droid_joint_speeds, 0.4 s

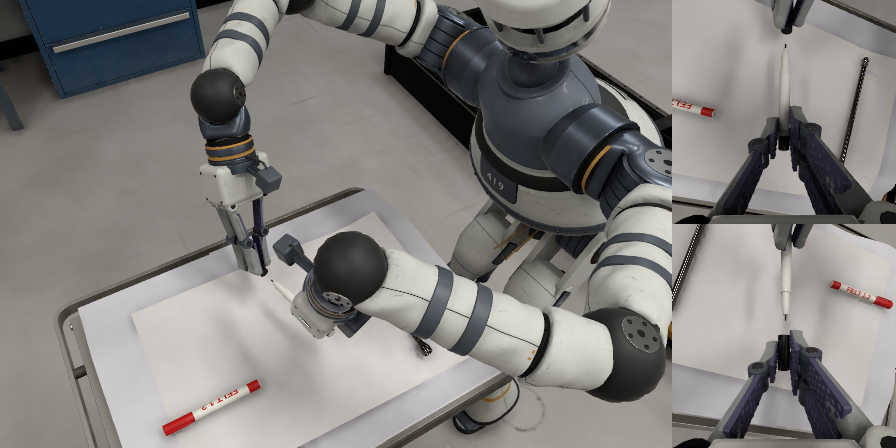R joints 144 23 63 80 -46 -59 116, 515 -26 870, 8 44 -89, 95 25 21, 12. L joints 122 36 102 82 110 90 -23, 487 110 874, -4 -40 -92, -95 -27 16, 12. Torso joints 355. Camera 673 487 1512, -33 -59 -74, -87 50 -1

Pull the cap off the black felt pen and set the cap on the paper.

[0.24, 0.07, -0.23, 0.67, -0.24, 0.38, 0.74, 0.94, 0.01, 0.00, 0.00, 0.00, 0.00, 0.01, 0.00, 0.92, -0.003]
